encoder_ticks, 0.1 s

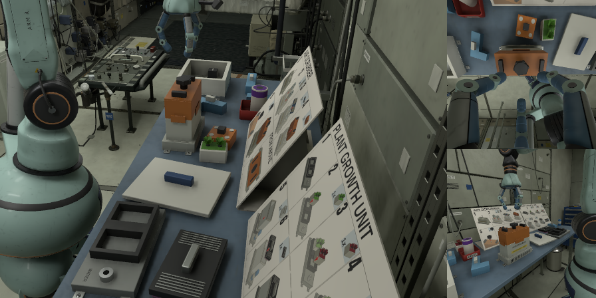R joints 7 -18 108 1 79 150, 301 -33 268, 0 0 -100, -92 -39 0, 60, tips 0 -38 146, 33 19 147, -33 19 147. Torso joints 145. Base. Camera -132 -975 573, 45 74 -51, 87 -50 3
2129,1840,3273,2064,2948,3756,60,0,-38,146,33,19,147,-33,19,147,145,0,0,2048

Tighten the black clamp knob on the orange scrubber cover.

done
